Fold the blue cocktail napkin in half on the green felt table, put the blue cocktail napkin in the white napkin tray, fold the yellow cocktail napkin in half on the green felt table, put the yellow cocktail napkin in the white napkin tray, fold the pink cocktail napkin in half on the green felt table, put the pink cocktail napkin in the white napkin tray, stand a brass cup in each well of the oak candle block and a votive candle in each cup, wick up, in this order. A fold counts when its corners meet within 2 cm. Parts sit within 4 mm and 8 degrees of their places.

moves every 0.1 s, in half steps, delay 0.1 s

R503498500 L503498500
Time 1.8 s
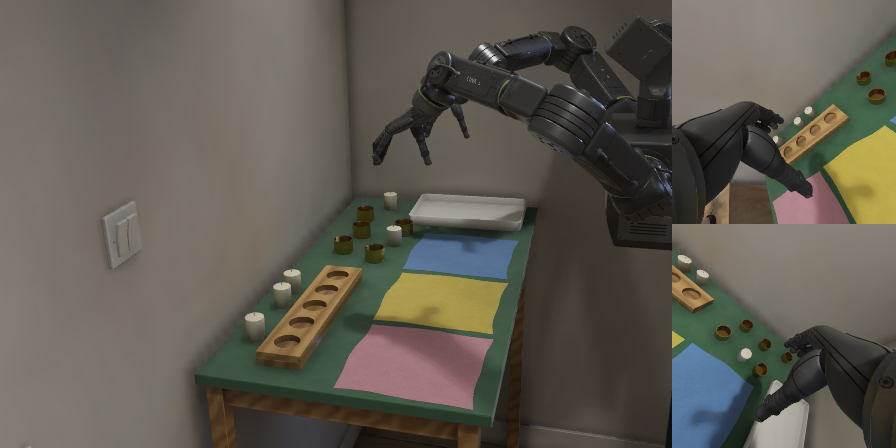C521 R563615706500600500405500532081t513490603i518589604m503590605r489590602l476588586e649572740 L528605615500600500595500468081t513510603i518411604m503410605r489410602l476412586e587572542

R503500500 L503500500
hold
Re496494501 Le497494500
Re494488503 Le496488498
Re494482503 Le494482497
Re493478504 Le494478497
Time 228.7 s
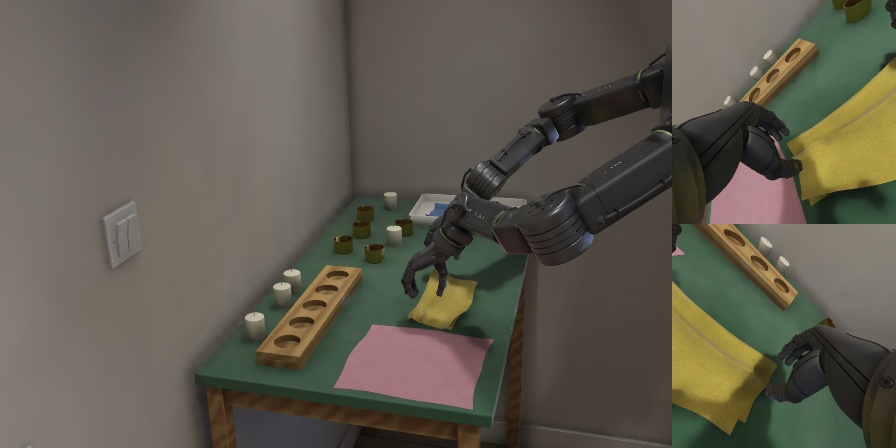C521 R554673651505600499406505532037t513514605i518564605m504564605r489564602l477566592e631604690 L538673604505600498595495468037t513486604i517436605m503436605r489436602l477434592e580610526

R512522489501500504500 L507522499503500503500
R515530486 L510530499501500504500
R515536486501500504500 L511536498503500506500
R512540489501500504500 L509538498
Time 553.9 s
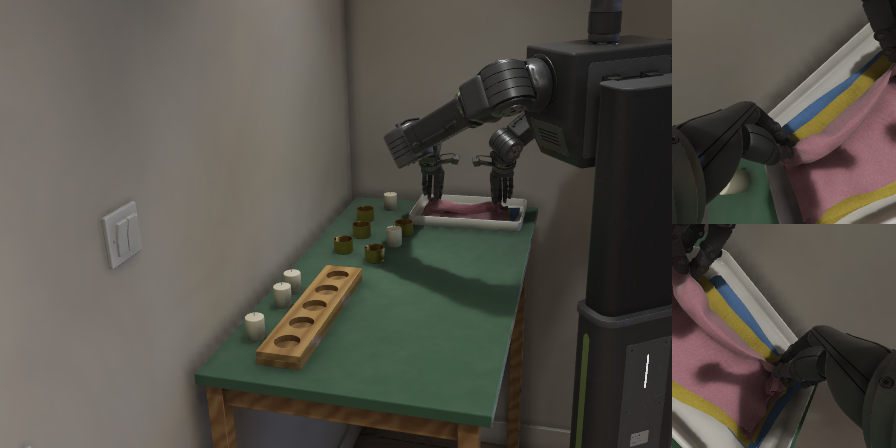C521 R605677753499600492510508599000t515538605i518547607m503537605r489538603l476540592e665587735 L565677765498600491471491405000t510467605i518458605m508456606r490462602l477460592e537613677

R512520527487504504500e521532497 L510520523486498505500
R510518520486504502500 L509516519486498505500
R509512516486504502500 L508512514487498504500
R505506509
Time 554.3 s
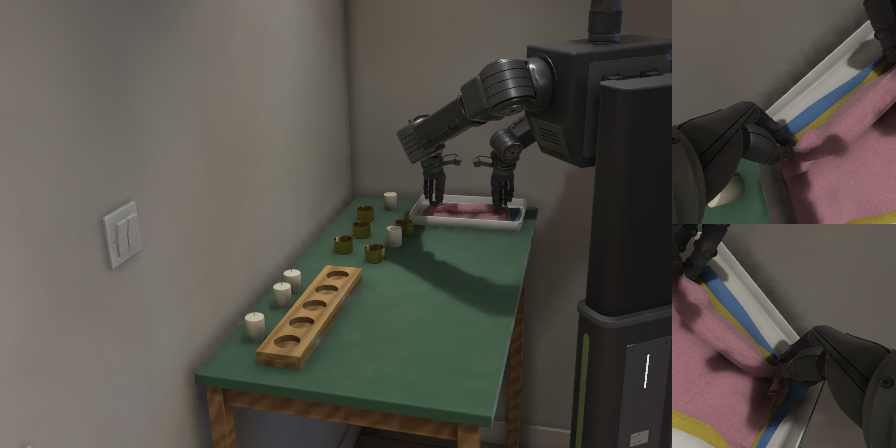C521 R607680757498599484513516598000t515538605i518547607m503537605r489538603l476540592e669592735 L566681769496599484473483405000t510467605i518458605m508456607r490462602l477460592e546612684

hold
L501498499
hold
hold
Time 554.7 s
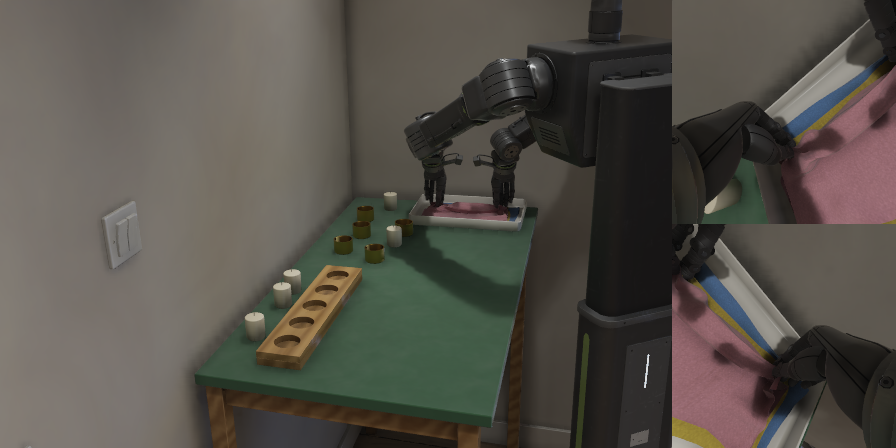C521 R607681759497598480514520597000t515538605i518547607m503537605r489538603l476540592e669593735 L567681770495598480473479406000t510467605i518458605m508456607r490462602l477460592e549612687

R501500499
hold
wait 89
R501496499 L500494497
R503492500 L499490499501502501500
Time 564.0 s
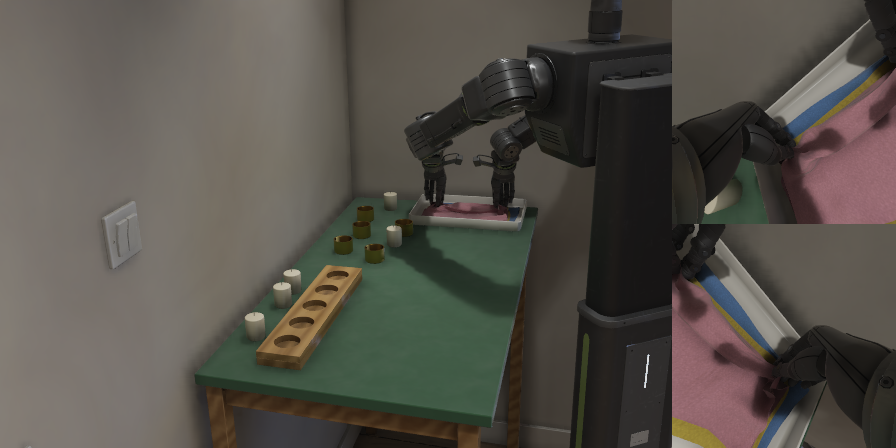C521 R607681759497598480514520597000t515538605i518547607m503537605r489538603l476540592e669593735 L567681770495598480473480406000t510467605i518458605m508456607r490462602l477460592e550611687

R507488502503500500500 L497486503503502500500
R510484505504500499500 L497482506506500500500
R511484506507500499500 L498482510507500499500
R511486509509500498500 L501484510509500498500
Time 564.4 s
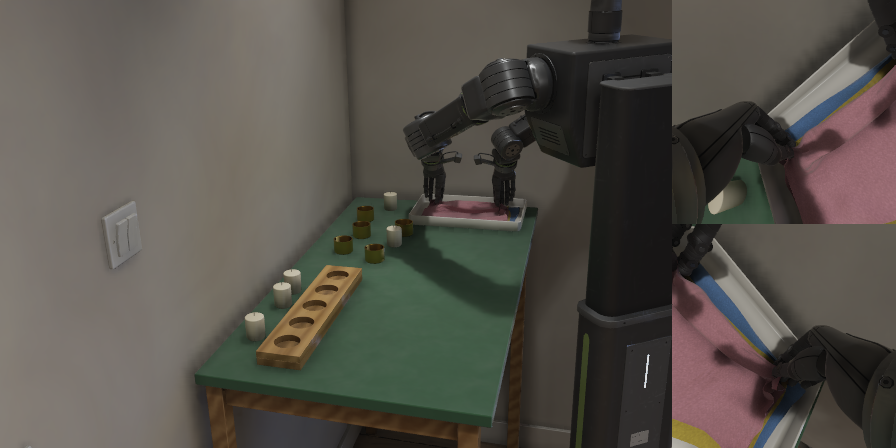C521 R608680759497598481513519597000t515538605i518547607m503537605r489538603l476540592e670592735 L566679771495598482473481406000t510467605i518458605m508456607r490462602l477460592e549611687

R508490509509500498500 L501490510509500498500
R507494507 L501494507
L500496503504500499500
R503498500503500500500
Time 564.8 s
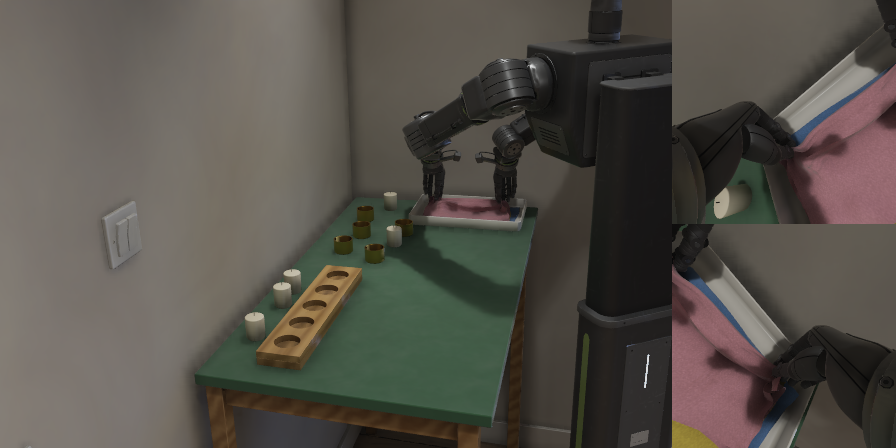C521 R609678761498599485514515598000t515538605i518547607m503537605r489538603l476540592e671591736 L566678773496599486473485405000t510467605i518458605m508456607r490462602l477460592e549611687

hold
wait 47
L503498497
R501502499497500500500 L503502497499500501500
R503504500496500501500 L504504499496500501500
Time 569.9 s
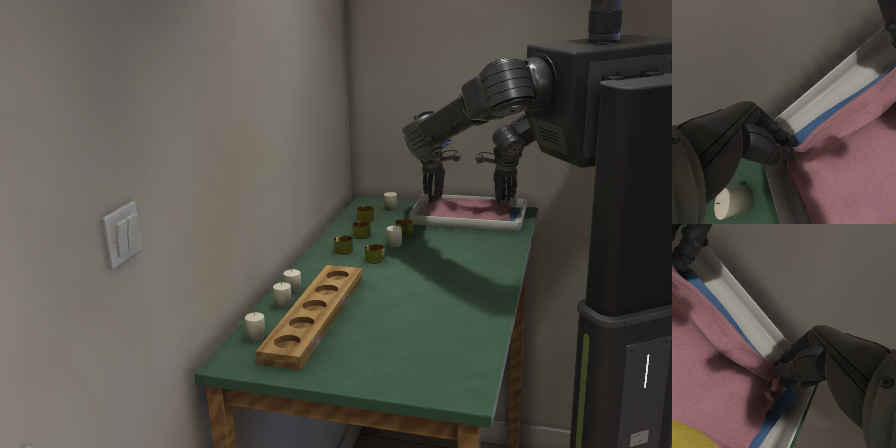C521 R609678761498599486514514598000t515538605i518547607m503536604r489538603l476540592e671591736 L566678774496599487473486405000t510467605i518458605m508456607r490462602l477460592e548611687

R501508501493500501500 L503510500493500504500
R503512503490500501500 L504512502491500502500
R501512501490500501500 L504510502491500502500
R501508501493500501500 L506508500493500501500
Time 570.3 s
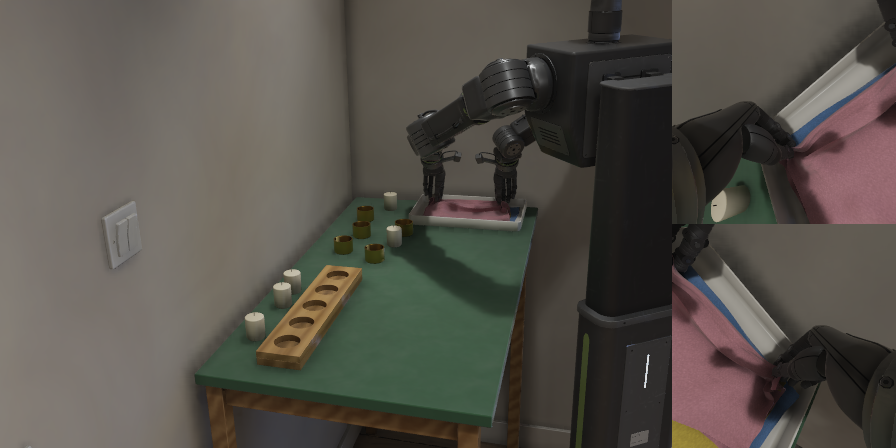C521 R609680762498598483514517598000t515538605i518547607m503536604r489538603l476540592e671592735 L566680774495598483473482405000t510467605i518458605m508456607r490462602l477460592e552610689

hold
L503500494499500501500
R501500499 L502498496
hold
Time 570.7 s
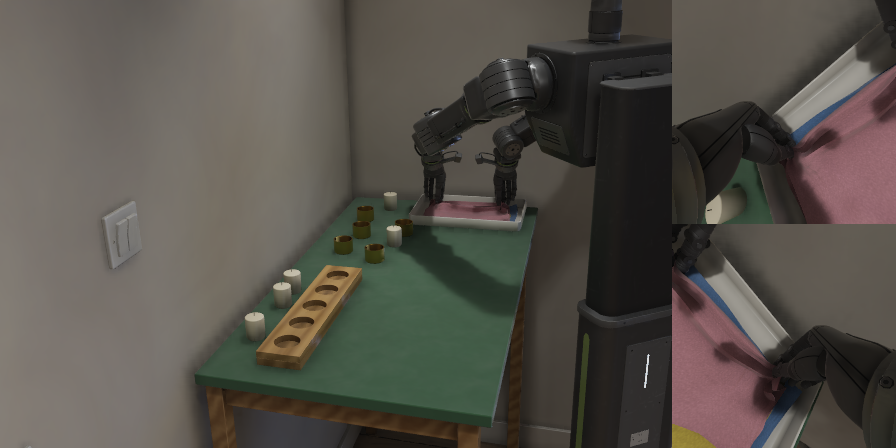C521 R609681762497598480514521597000t515538605i518547607m503536604r489538603l476540592e671593735 L567681774494598480473479406000t510467605i518458605m508456607r490462602l477460592e555610691

hold
hold
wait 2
Lt507467482
Rt501528485i498480491m501497497r500503500l500502500 Lt506473486i498513493m496510494r500497500l499497500
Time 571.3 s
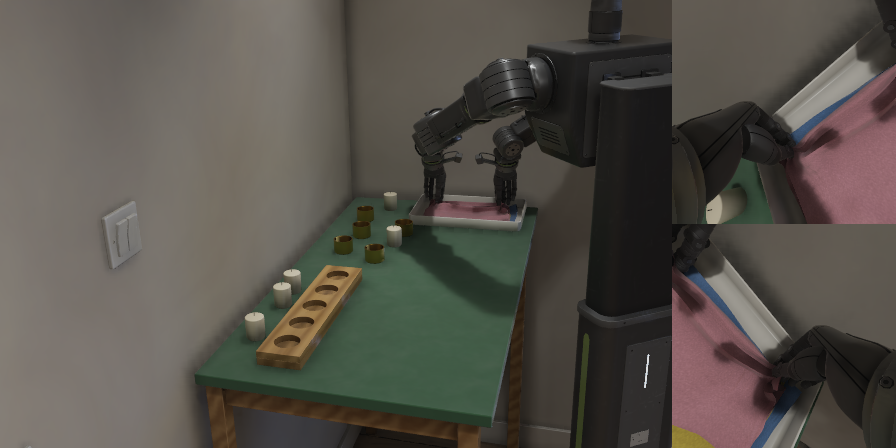C521 R609681762497598480514521597000t515538605i518547607m503536604r489538603l476540592e671593735 L567681774494598480473479406000t510467605i518458605m508456607r490462602l477460592e556610691

Rt499509495i499493497m500509501r499510500l498511501 Lt504490495i499500498m496500497r499491501l497491501
Rt497488500i499507499m500518501r499514500l499515501 Lt504508500i499488500m497491499r499481502l499485500
Rt497484500i499508498m500516501r500513500l500515500 Lt505513501i500486501m500491498r500487500l500485500
Rt496480500i499509498m500514501r501507499l501508499 Lt504516501i500485500m500489499r501493499
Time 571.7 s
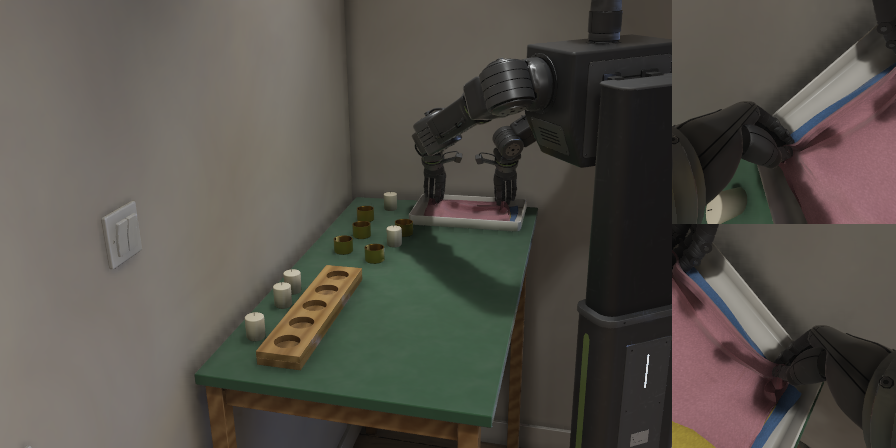C521 R609681762497598480514521597001t515535604i518551606m503546604r488549602l475552593e671593735 L567681774494598480473479406003t511467603i518453605m503450605r489449604l475449592e556610691

Rt498488499i500506499m500509500r501507500l501505499 Lt501509501i500492500m500494500r501496499l501494500
Rt500496500i500502500m500504500l501503499 Lt500503500i500497500
Rt500501500l501502500
Ri500499500r500501500 Lt499499500i500501500m500501500
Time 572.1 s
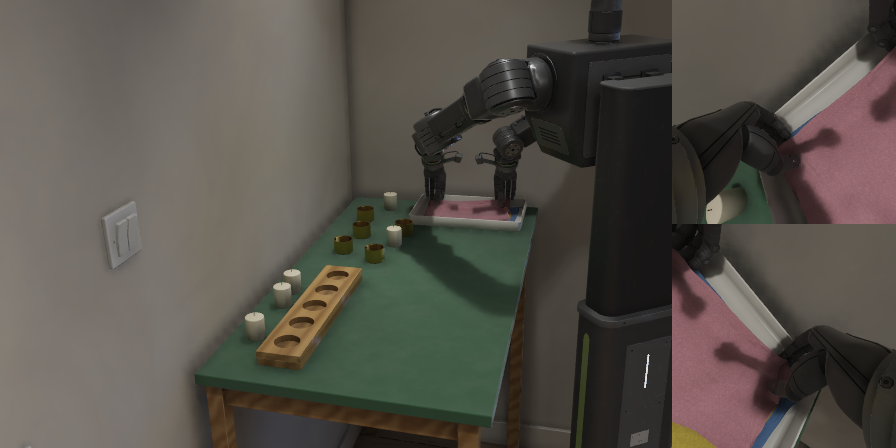C521 R609681762497598480514521597025t512520604i518558605m504558605r489557602l477559592e671593735 L567681774494598480473479406024t513479604i518442605m503442605r490443602l477441592e556610691

Ri500499500m500499500
Lt500499500
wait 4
L500496494
hold
hold
L500498494
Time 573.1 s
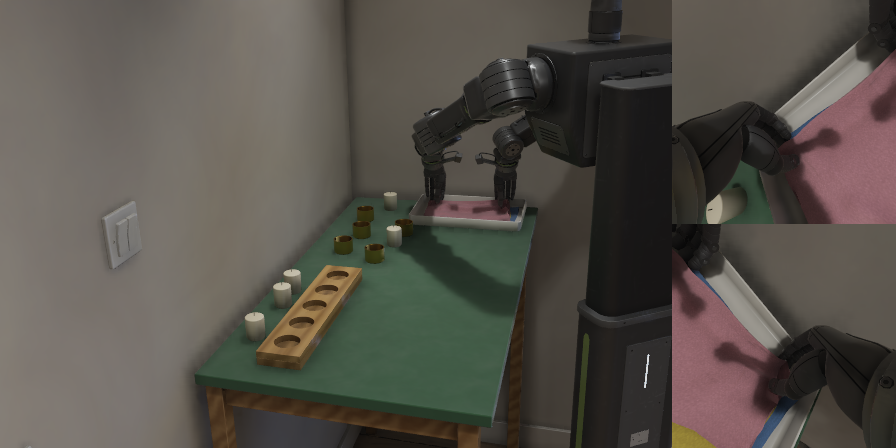C521 R609681762497598480514521597022t512522604i518557605m504557605r489557602l477559592e671593735 L567681774494598480473479406023t513478604i518443605m503443605r490443602l477441592e555610691

hold
hold
R501486499 L500486497
R501472499503500500500 L500472497504498499500
R499454493508496500500e505470509 L495454491509496498500
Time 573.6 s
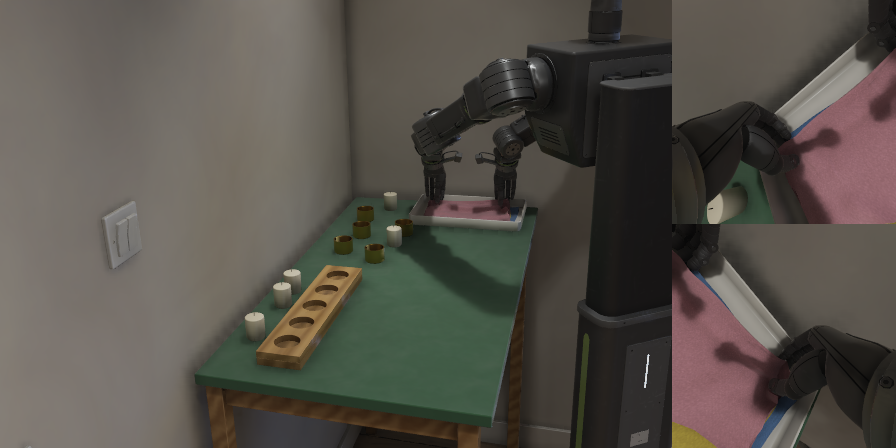C521 R609680762497598480514521597022t512522604i518557605m504557605r489557602l477559592e671593735 L567680774494598480473479406023t513478604i518443605m503443605r490443602l477441592e555610690

R495444486513492499500e508460509 L491442478513494496500
R492438477516486499500e508458509 L486438464513492496500
R489438470514484498500e504458507 L482438454514490495500
R489440464514480498500 L481440450513488496500e420486443
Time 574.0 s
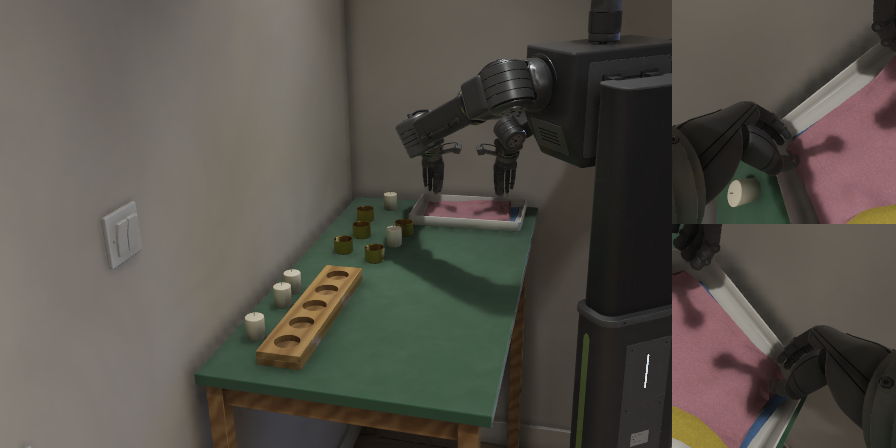C521 R609671760498599487509514599022t512522604i518557605m504557605r489557602l477559592e673587737 L565671771496599487476486404023t513478604i518443605m503443605r490443602l477441592e544609685

R488442460513478499500 L481442447513486496500e429488443
R486444456511478500500 L481442447511482498500e437486444
R486448453511476500500 L482446445511480498500
R485452451510476502500 L481450447510478499500
